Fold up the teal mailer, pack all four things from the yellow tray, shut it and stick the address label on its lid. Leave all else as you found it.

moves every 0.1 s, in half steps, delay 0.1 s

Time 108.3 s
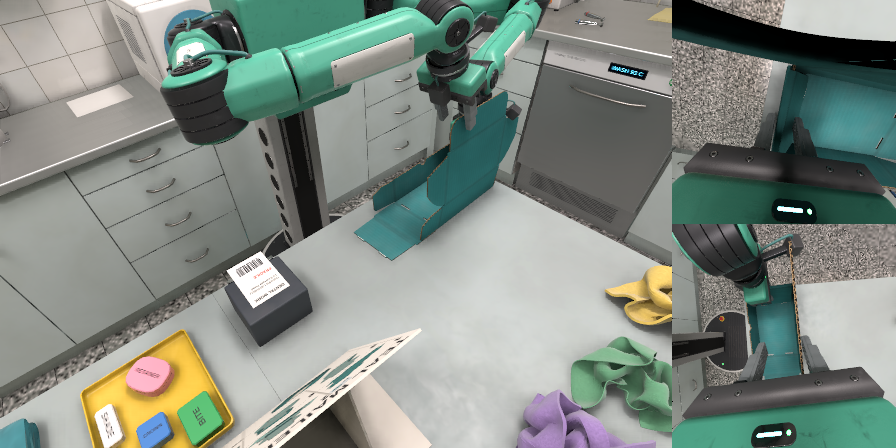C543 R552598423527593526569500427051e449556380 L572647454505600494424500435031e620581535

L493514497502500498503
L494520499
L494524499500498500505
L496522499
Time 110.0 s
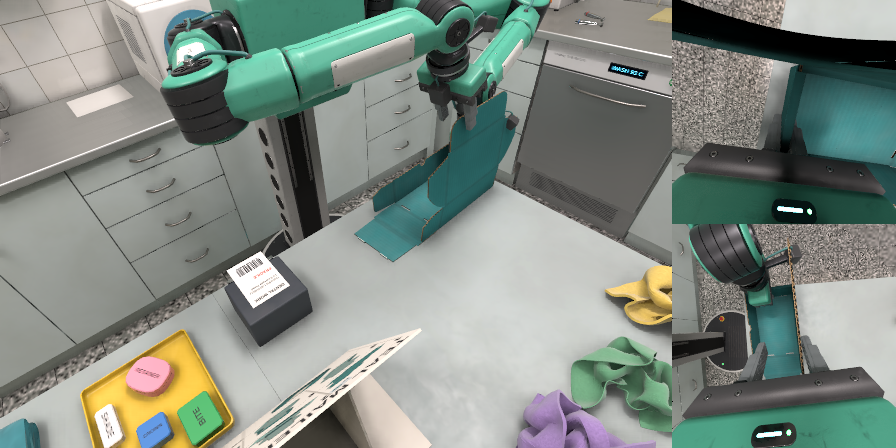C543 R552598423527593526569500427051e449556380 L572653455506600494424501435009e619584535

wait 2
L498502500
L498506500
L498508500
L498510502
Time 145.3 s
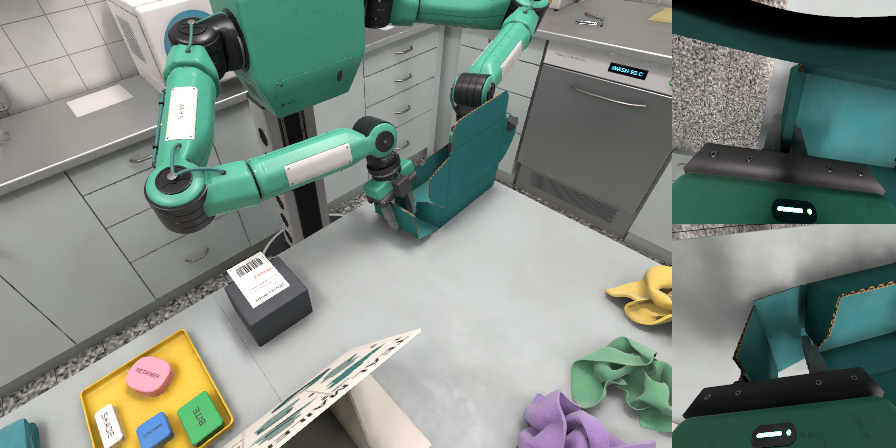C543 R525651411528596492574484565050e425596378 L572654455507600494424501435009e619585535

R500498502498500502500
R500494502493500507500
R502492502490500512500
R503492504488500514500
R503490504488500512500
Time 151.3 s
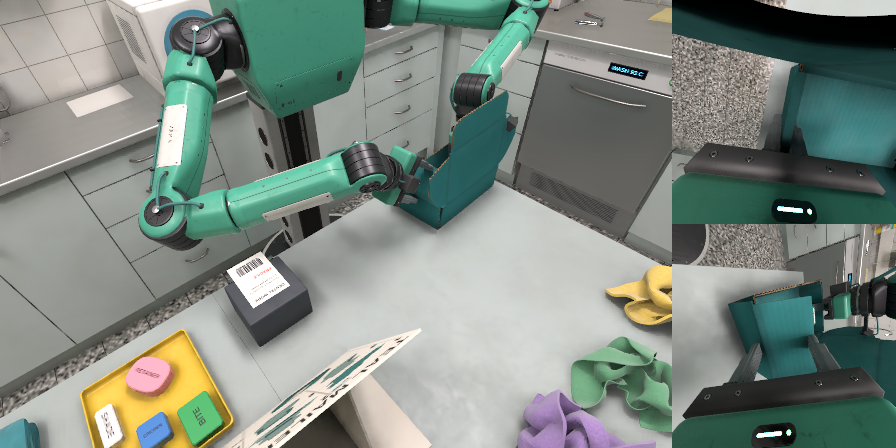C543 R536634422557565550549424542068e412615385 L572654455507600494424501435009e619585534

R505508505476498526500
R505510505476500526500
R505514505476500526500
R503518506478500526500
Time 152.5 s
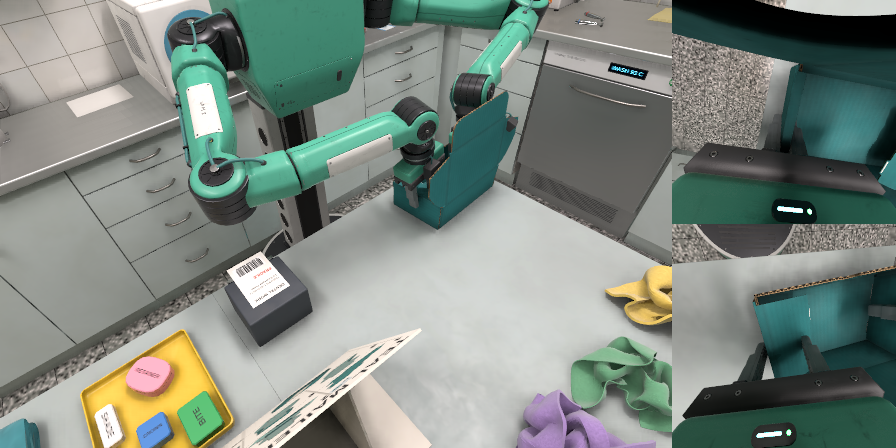C543 R537646423514598512574482564048e443597381 L572654455507600494424502435009e619585534

R496526501497498505500
hold
R496508501
hold
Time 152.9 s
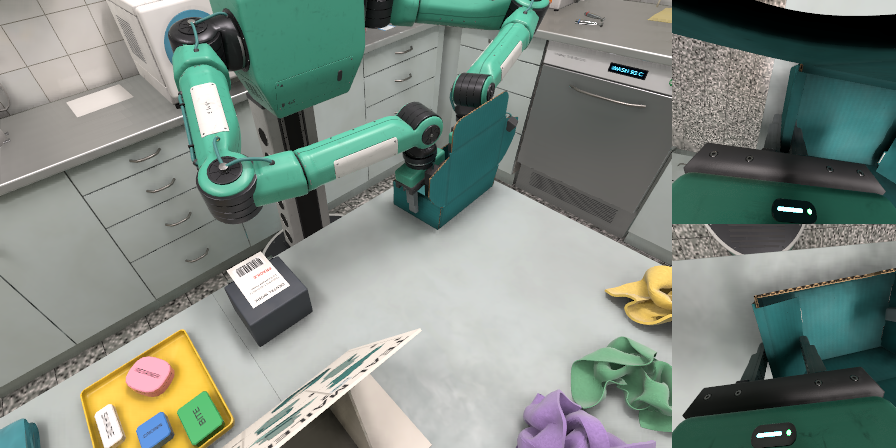C543 R537650422510599509575486565046e445597382 L572654455507600494424502435009e619585534

R498500500
R498500500498500500491
R493506497495500505500 L498506500502500498500
R491512497492500511490 L498506500500500500500
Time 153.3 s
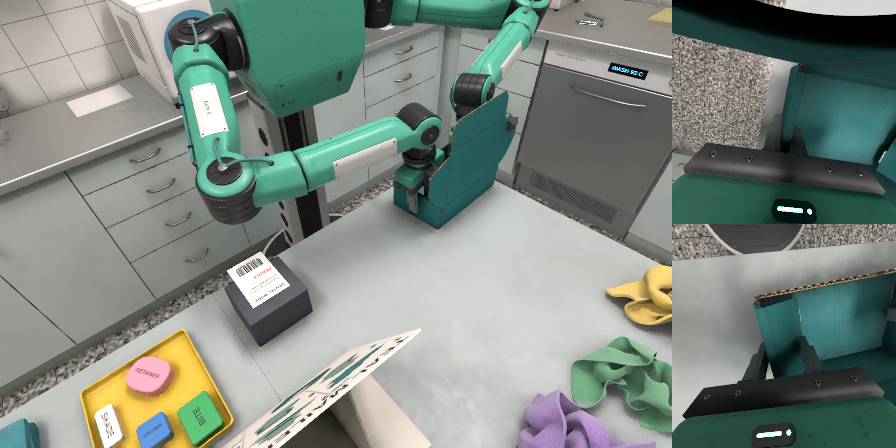C543 R536650422510599508575487565038e445597382 L572654455507600494424501435009e619585534

R493514497490500512500
R495514497491500509490 L498504500498500500500
R495510495495500507492
R496506499497500505493
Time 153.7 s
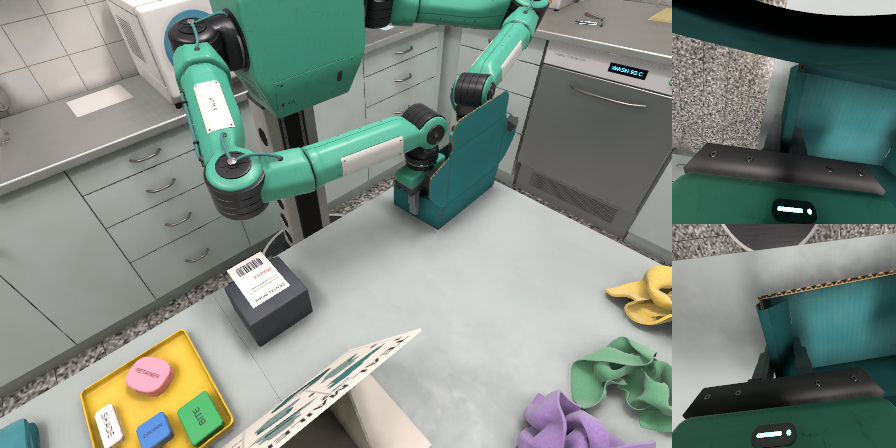C543 R535652421501600502575498566025e449595383 L572654455506600494424501435009e619585535

R493502497 L496504501500500500500
R491500495498500500490
R489500494498500500490
R491500493
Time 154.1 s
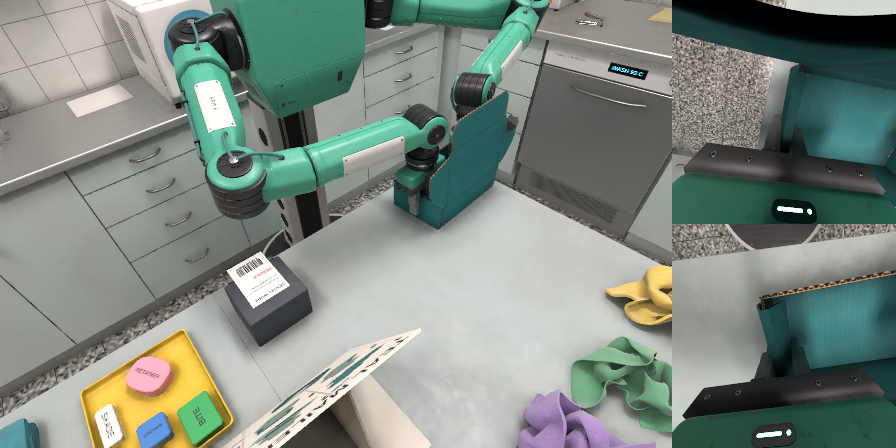C543 R534652420500600500575499566019e449595383 L572654455506600494424500435009e619585535

hold
R495502497500500502492
R495502497500500502492
R498502500498500500495
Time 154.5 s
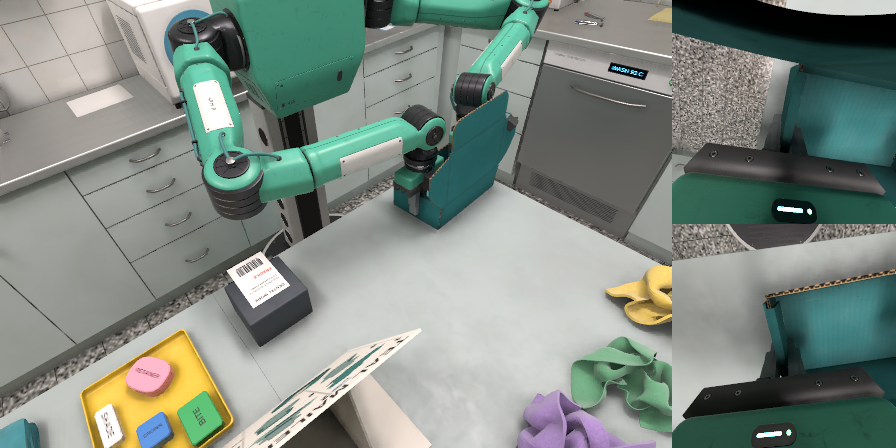C543 R534652420500600501576499566009e448595382 L572654455506600494424500434009e619585535

R498502500498500500495
R498502502500500500495
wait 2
R498508502
R498514502
R498520500
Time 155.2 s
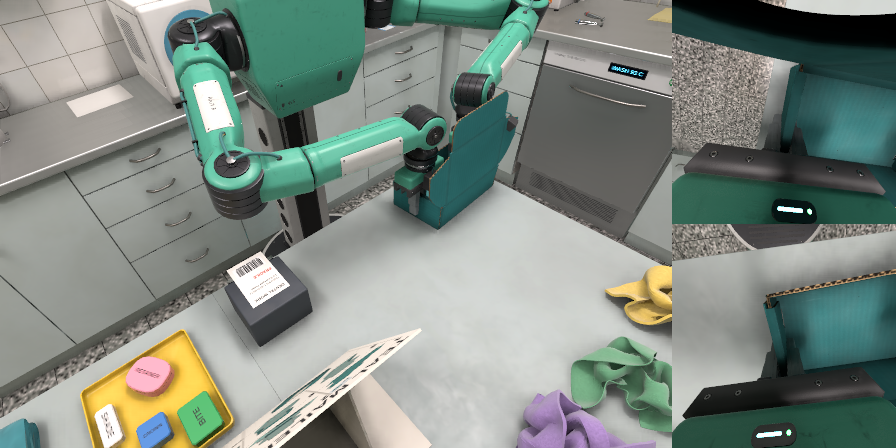C543 R533652419500600500576500565009e448595383 L572654455506600494424500434009e619585535

R498524500
R498530500 L498504500
R498532500
hold
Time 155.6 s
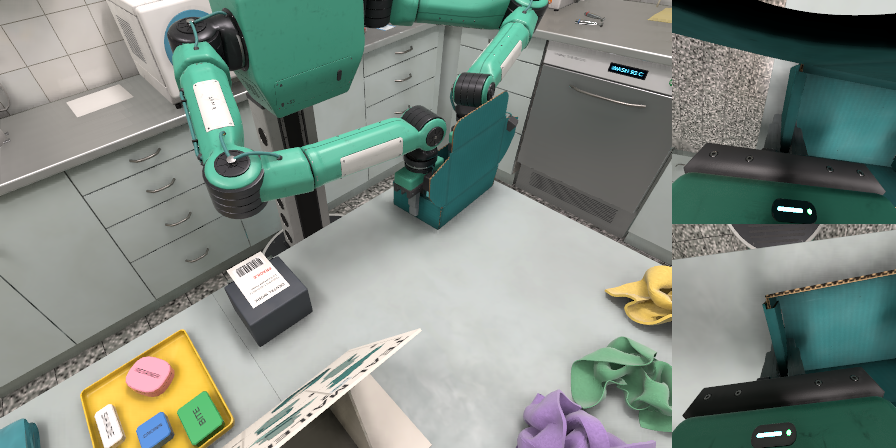C543 R534653419500600500575500566009e448595383 L572654455506600494425500434009e619585535

hold
hold
R498514500 L498500500
R496502501 L498496500
R496496499 L498490498
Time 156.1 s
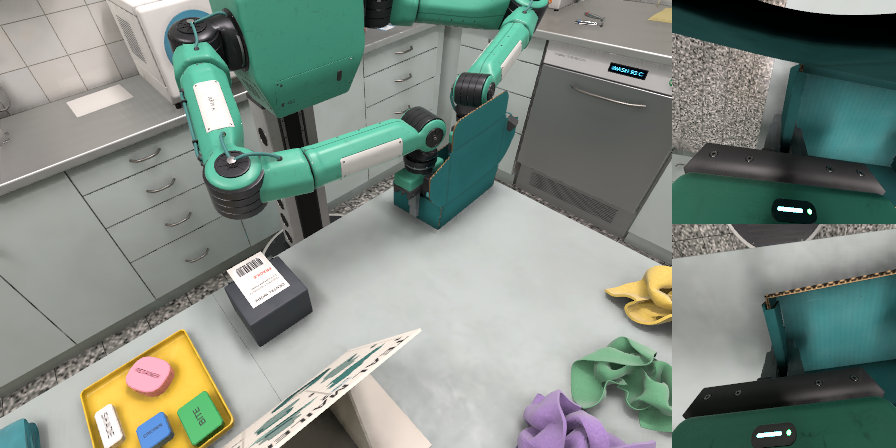C543 R534654419500600500575500566009e448595383 L572654455506600494425500434009e619585535

R493492495 L497486492
R489488483500502500500 L493486481500502500500
R485490470 L488488465498504500500
R481496454500504500500 L486492450498504500500
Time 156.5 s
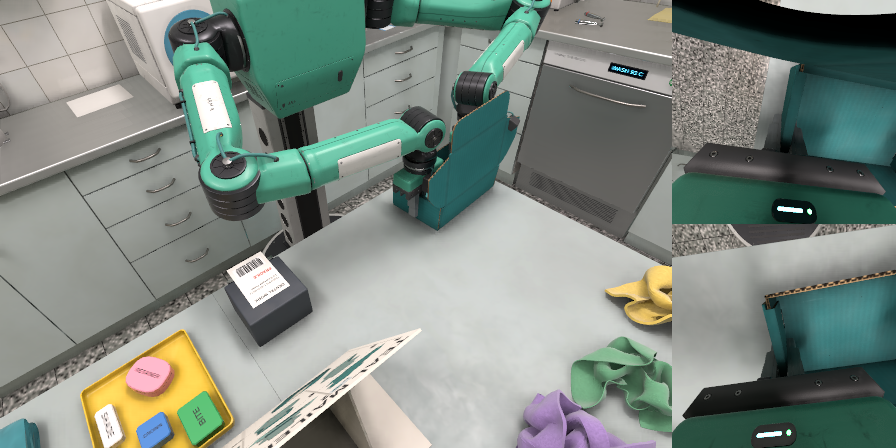C543 R533652417500600501576500565009e447594382 L572652452506600494424500435009e619584533

R475500445500506500500 L484496438500506500500
R472500438500508500500 L480498428498508500500
R472500436498508500500 L479500422498506500500
R473498433498506500500 L479500420498506500500
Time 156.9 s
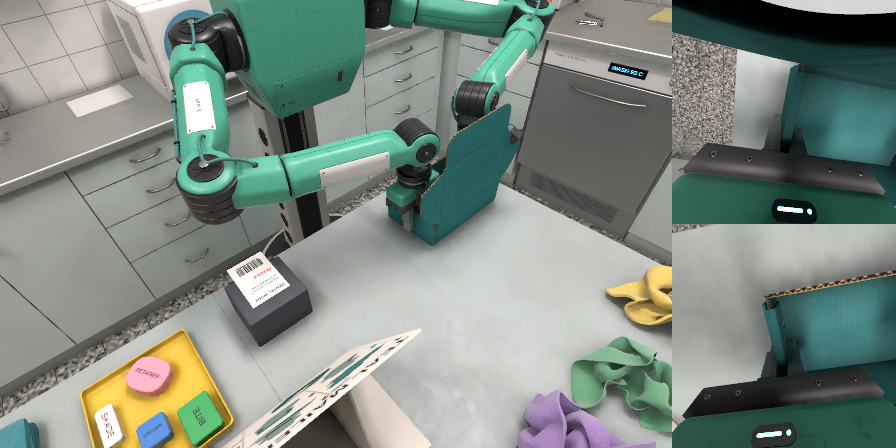C543 R528652404500600501579499561009e439593379 L568652438506600494421501439009e617585520

R475498433498506500500 L479498422498506500500
R476498437500506500500 L482498426498506500500
R479500443500506500500 L483500432498506500500
R480504453500506500500 L485502446498506498500
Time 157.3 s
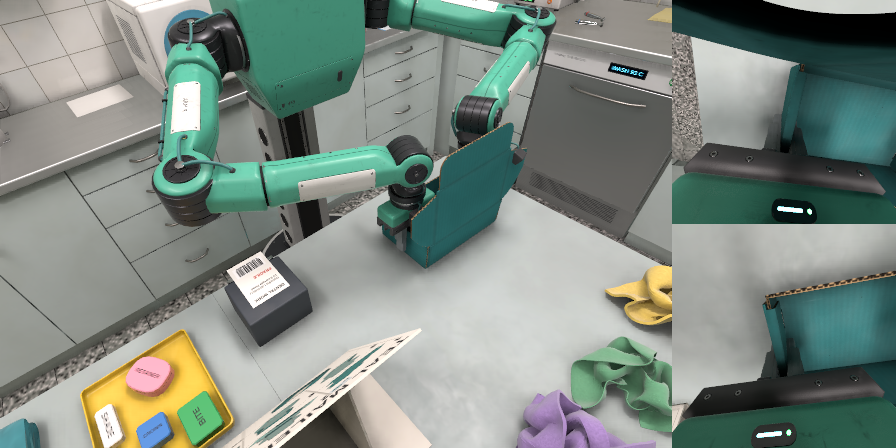C543 R522652390500600501582499557009e431591377 L565652421505600494418500443009e611587504

R484506466 L488504461
R491508481 L492506477498502500500
R495506493498502502500 L496506488498502500500
R498504500
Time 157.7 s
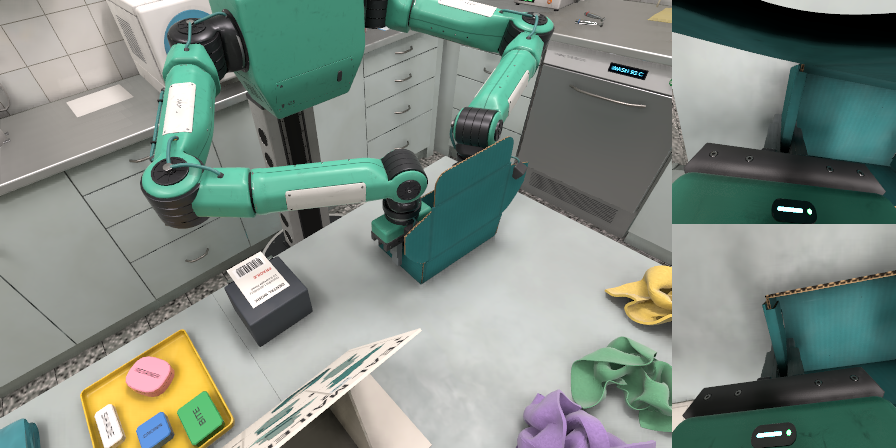C543 R520653383500600500583499555009e427591377 L563654413505600493417501445009e607587496

hold
L498500500
R498504502502500500500
hold
hold
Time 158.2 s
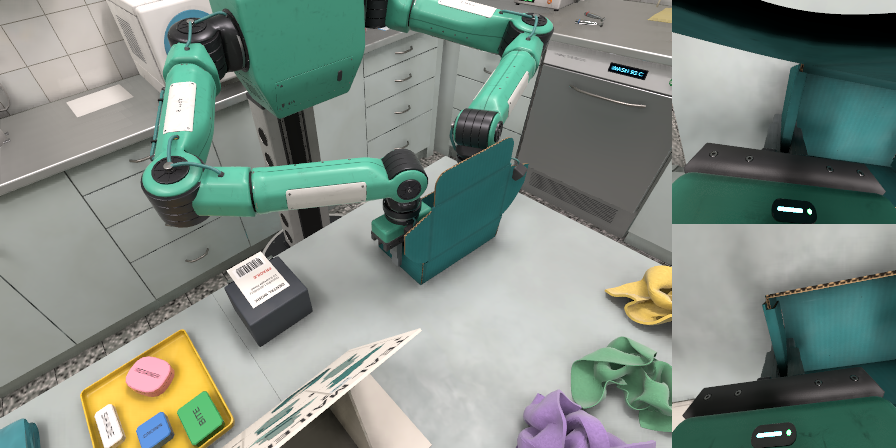C543 R519654383500600500583500555009e426591377 L563654413505600493416500445009e607588496

R498502502500500502515 L498498500500500500514
R498500502500500502523 L498496500500500500523
R498498502 L498494502
R498492502 L498490502
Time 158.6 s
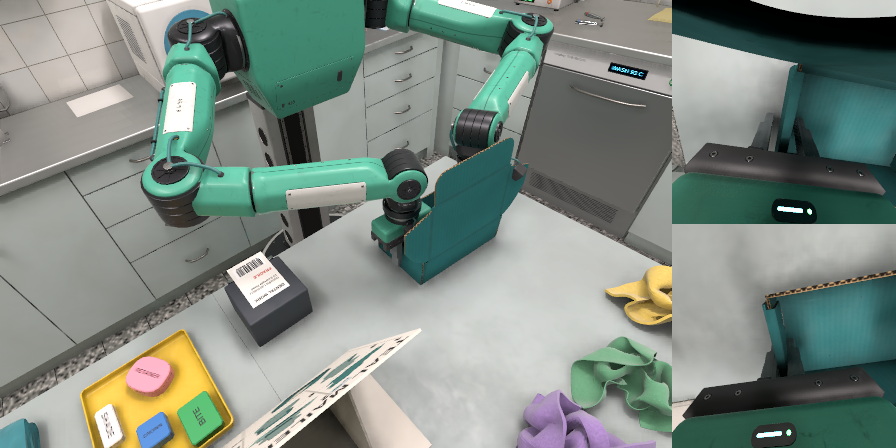C543 R519653383500600500583500555009e427591377 L562654412505600493416500445032e607588496

R498474502 L499476504
R498452502500500500524 L499458504
R494426503500504500500 L497434507
R490414502500506500500 L497420509500498500500
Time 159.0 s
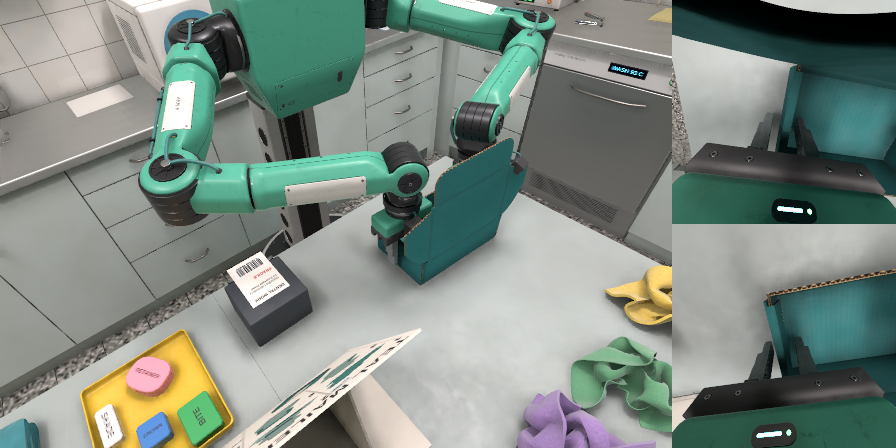C543 R519648383500600500583500555033e426589376 L562649413505600493416500445032e608585496

R492440501 L497446507e504468497
R496478503500502500500 L498480502e499486496
hold
hold
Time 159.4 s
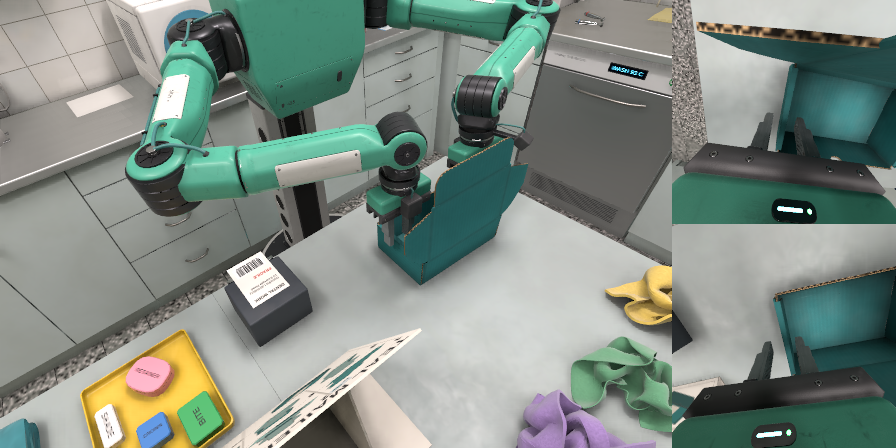C543 R518636383500600500585500552033e425583375 L562638414505600493417500445032e609579496

hold
hold
L499498504
R500496502 L499498504
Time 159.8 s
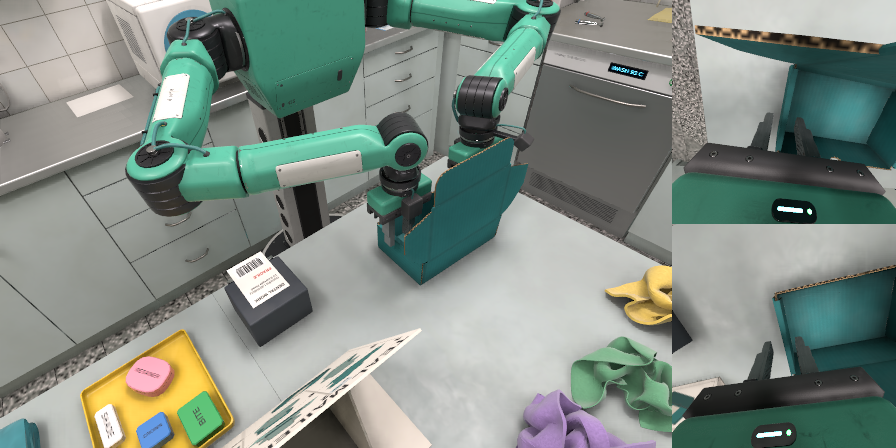C543 R518637383500600500585500552033e425583375 L562638414505600493417500445032e609579496

L499498504
hold
hold
hold
R469470495500512500505 L505464519500490500500
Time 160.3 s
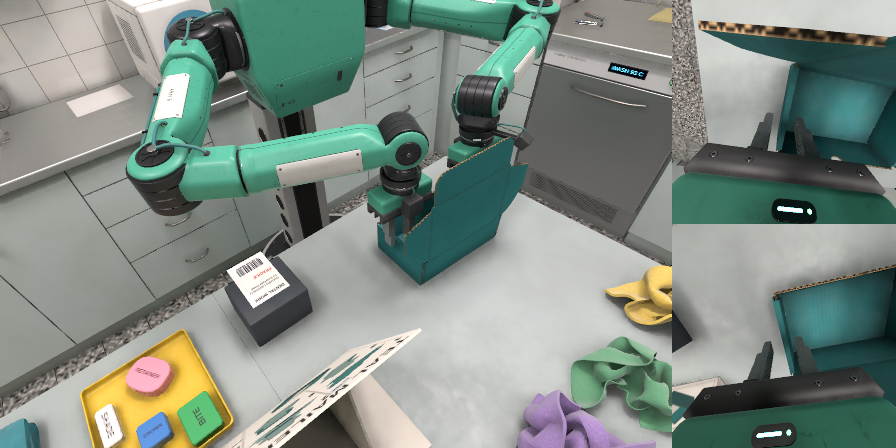C543 R518636383500600500585500552033e425583375 L562638414505600493417500444032e609579497

R439442485500524500510 L514432538500480500500
R422444480500532500500 L525426545500474500500
R420466480500536500503 L535438543502472502500
R424476478500538500500 L545448541505470503500
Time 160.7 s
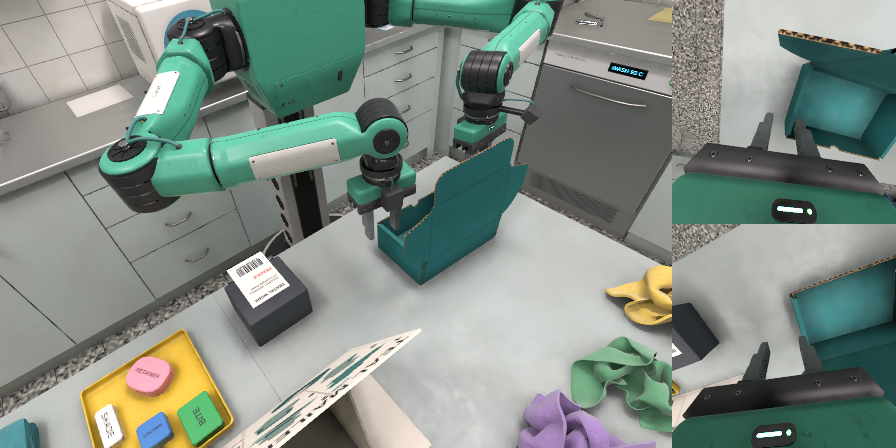C543 R508628380500600500592500539043e415579374 L565627420506600493424500435032e612574502

R426482477502538500504 L549454541505468505500
R427484477502538500500 L549462541503466506500
R428484479500538502504 L547466539503466506500
R426486479500538502500 L547466539505466505500
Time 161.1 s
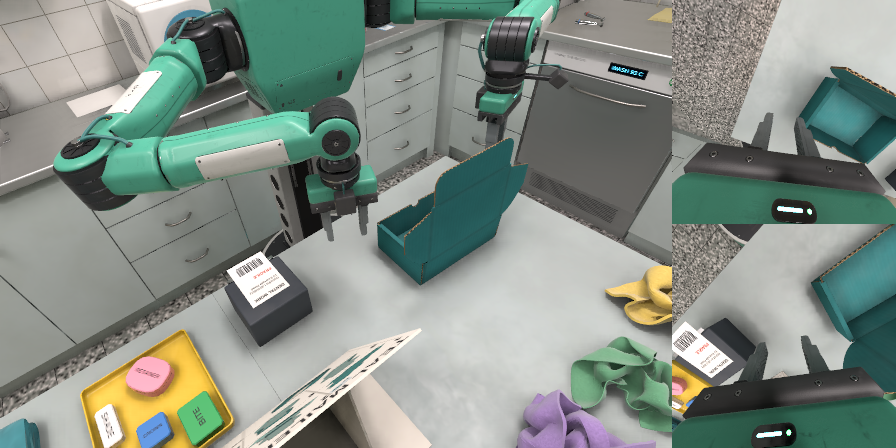C543 R492624375501600501599499511050e398577376 L576618429503600497442500418032e616571513

R429488477500538500503 L549470539505466505500
R431492477500538500500 L546472533503466504500
R433494476500538500504 L543472530502466500500
R437498476500536500500 L541472528500466500500
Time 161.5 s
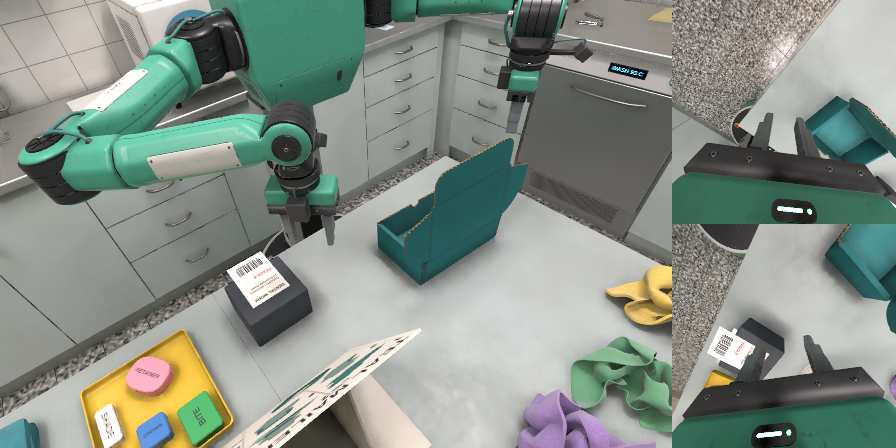C543 R476621370501600500598499482057e384576379 L586611436500600500465500406032e619568523

R437500474500538502503 L543474526500466500500
R441500475500538502500 L544480523500466500500
R443498475500538500503 L540484520500466500500
R445498474500538500500 L533486515500472500500
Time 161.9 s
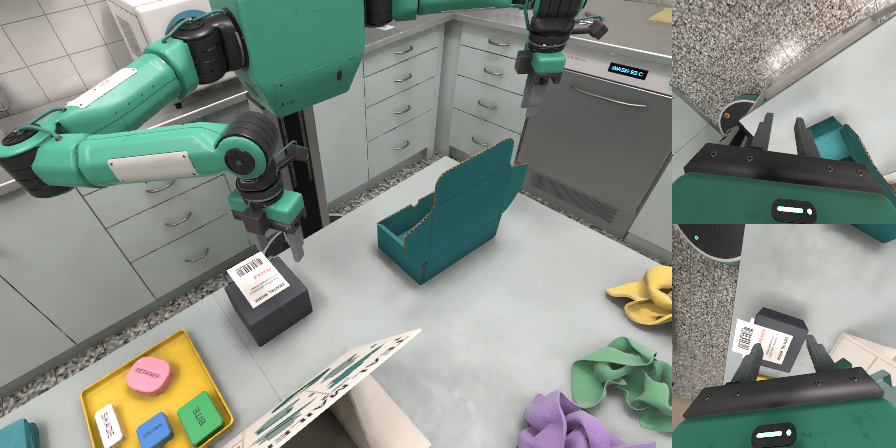C543 R463622364500600501589500455064e372576384 L595606441500600500490500400032e620567530

R443500475498538500500 L524490510500480498500
R445502474498536500500e482500513 L511494504e500490502
R445502474500538500505e469492519 L502496502500498500500
R447502472500538500500
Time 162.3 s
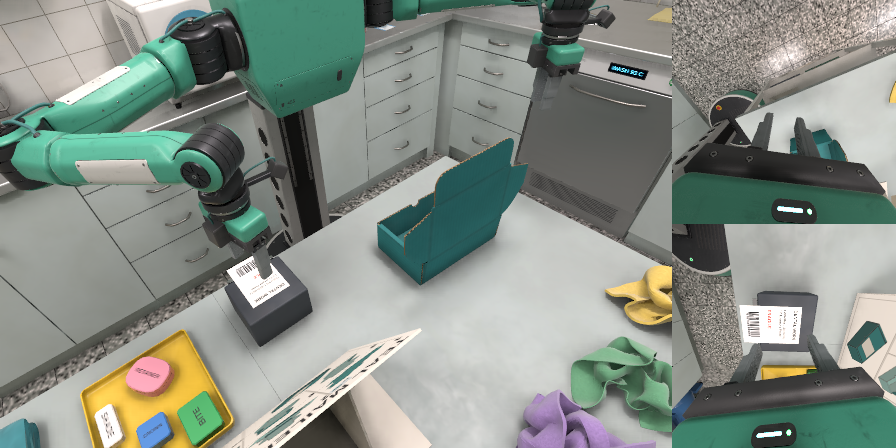C543 R451622358500600500573500432067e363575389 L601604443500600500506500400032e620565533

R449502474500538500503 L498500502
R452502475500536500500
R450502476500538500503
R447504474500538500500
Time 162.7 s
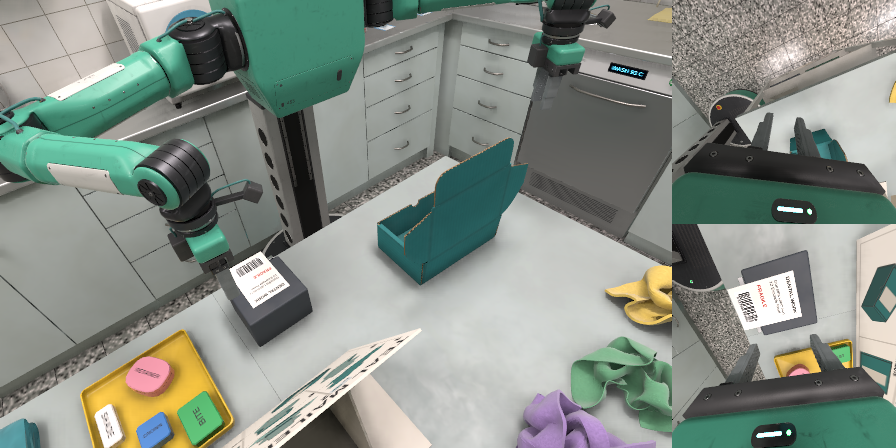C543 R440623352501600500551500414075e356573394 L601604443500600500506500400032e620565533

R447504470498538500500
R446504466498538500500
R448506466500536500500
R448510466500536500500
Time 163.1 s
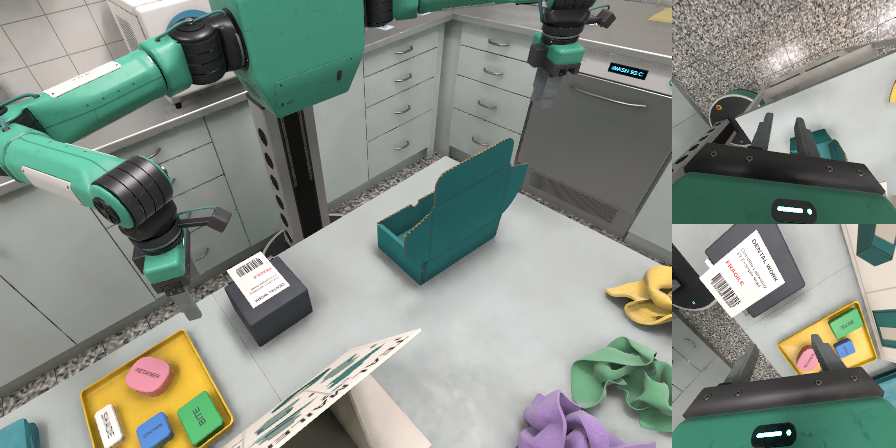C543 R428624345501600500524500403078e351573398 L601604443500600500506500400032e620565533

R448516464500538500505
R447520462500538502500
R447524460498538502500
R447528460498538500497
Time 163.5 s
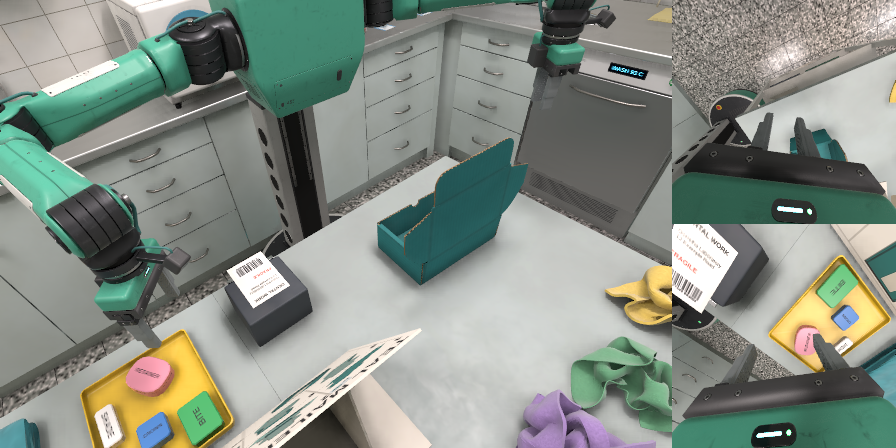C543 R417628337500600501495501400083e348573400 L601604443500600500506500400032e620565533

R447528460498536500500
R456524466498530500500
R468518479500520500500
R484506490500510500500
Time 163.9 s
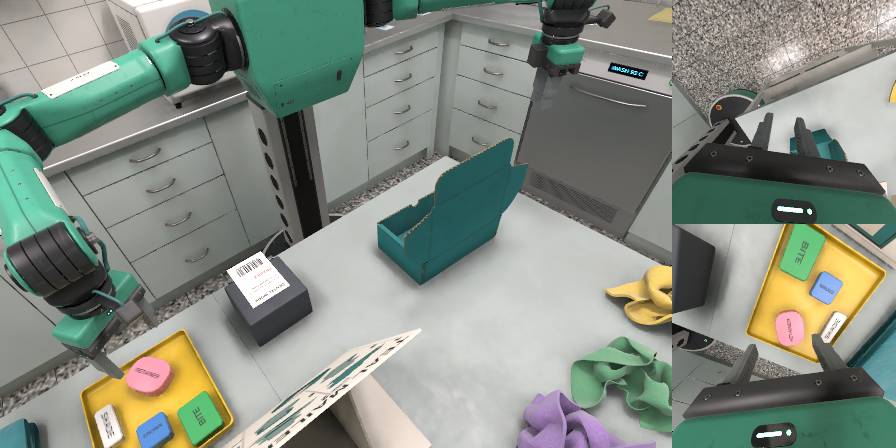C543 R406634328500600500469500405080e347574401 L601604443500600500506500400032e620565533

R496500499
L501498504
hold
hold
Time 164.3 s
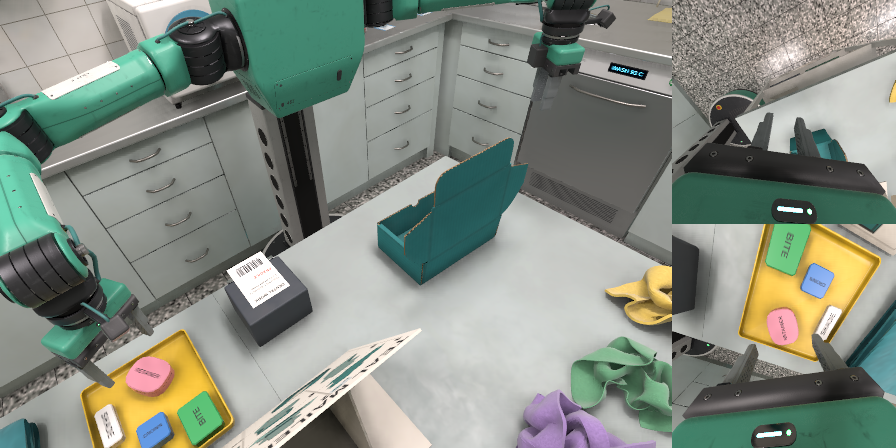C543 R404635326500600500465500406080e347574401 L601604443500600500506500400032e620565533

hold
hold
R503496504 L500500502
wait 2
R500498502
L501498504
R500504502500500500503
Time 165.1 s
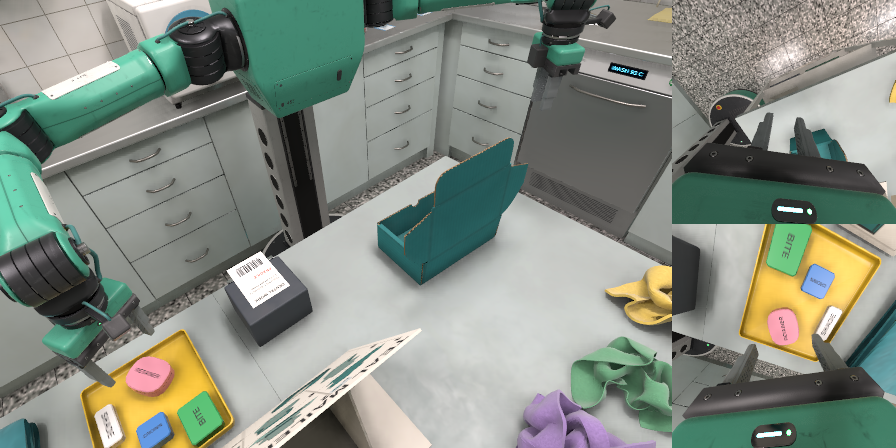C543 R404635326500600500465500406080e348574401 L601604443500600500506500400032e620565533

R500516502
R500534502500498500492
R502548500498496500500
R502556498498498500492
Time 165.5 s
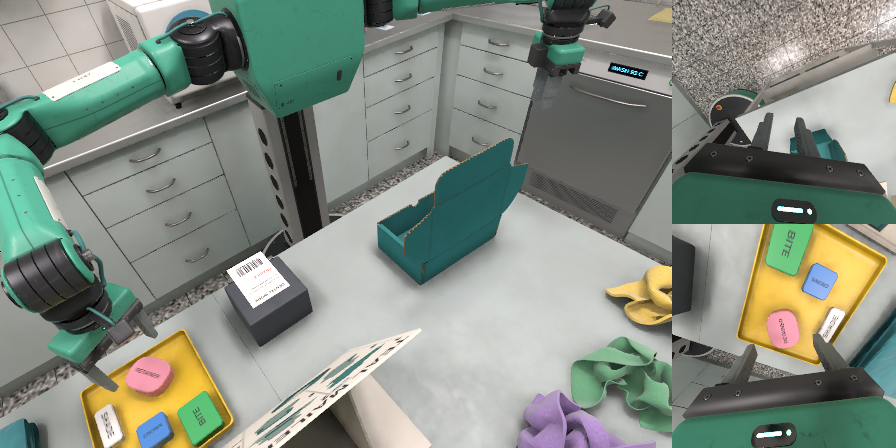C543 R404639326500600500466500406082e348575401 L601604443500600500506500400032e620565533

R500556500500498500500e511508490
R500548502
R500534502
R501522504
